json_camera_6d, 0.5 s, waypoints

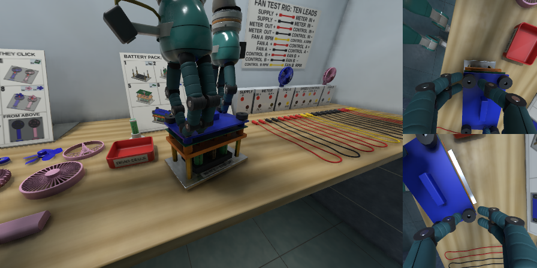R 51 -76 341, 0 91 42, -20 -42 89, 28, tips 0 -23 146, 12 22 146, -12 22 146. L -24 -20 221, 0 91 42, -56 -35 75, 27, tips 0 23 145, 12 -21 146, -12 -21 147. Head -6 25. Camera 202, 0 -91 -42
{"right": {"position": [0.051, -0.076, 0.341], "rotation": [-0.980, 0.087, -0.181, -0.200, -0.416, 0.887], "gripper": 0.028, "thumb": [0.000, -0.023, 0.146], "index": [0.012, 0.022, 0.146], "middle": [-0.012, 0.022, 0.146]}, "left": {"position": [-0.024, -0.020, 0.221], "rotation": [-0.826, 0.240, -0.511, -0.564, -0.349, 0.749], "gripper": 0.027, "thumb": [0.000, 0.023, 0.145], "index": [0.012, -0.021, 0.146], "middle": [-0.012, -0.021, 0.147]}, "head": [-0.104, 0.436]}

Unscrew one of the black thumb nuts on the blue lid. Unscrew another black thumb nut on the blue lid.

{"right": {"position": [0.051, -0.075, 0.340], "rotation": [-0.535, -0.354, 0.767, 0.845, -0.228, 0.484], "gripper": 0.027, "thumb": [0.000, -0.023, 0.146], "index": [0.012, 0.022, 0.146], "middle": [-0.012, 0.021, 0.146]}, "left": {"position": [-0.024, -0.019, 0.220], "rotation": [-0.821, -0.241, 0.518, 0.571, -0.345, 0.745], "gripper": 0.028, "thumb": [0.000, 0.023, 0.145], "index": [0.012, -0.021, 0.146], "middle": [-0.012, -0.022, 0.147]}, "head": [-0.104, 0.436]}
